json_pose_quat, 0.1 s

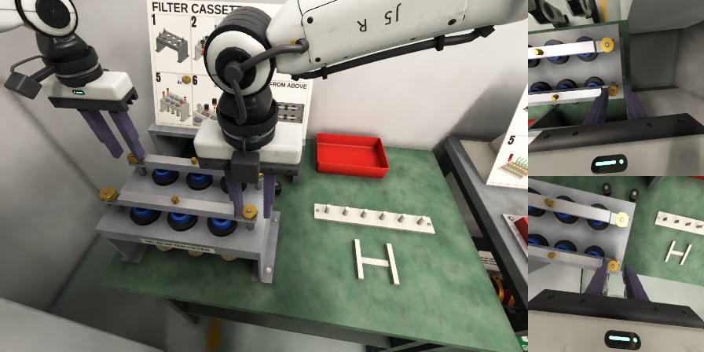R 375 35 241, 0 0 -100, -5 -100 0, 38. L 503 314 241, 1 0 -100, 5 100 0, 37. Base. Head 3 49. Camera 147 4 592, 65 4 -76, 5 -100 0
{"right": {"position": [0.375, 0.035, 0.241], "rotation": [0.002, -1.000, 0.023, 0.001], "gripper": 0.038}, "left": {"position": [0.503, 0.314, 0.241], "rotation": [0.003, 0.023, 1.000, -0.002], "gripper": 0.037}, "base": [0.000, 0.000, 0.000], "head": [0.054, 0.860]}

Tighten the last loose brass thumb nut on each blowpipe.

{"right": {"position": [0.377, 0.042, 0.243], "rotation": [0.002, -0.994, -0.108, -0.003]}, "left": {"position": [0.502, 0.306, 0.243], "rotation": [0.003, -0.107, 0.994, -0.001], "gripper": 0.038}, "head": [0.057, 0.861]}
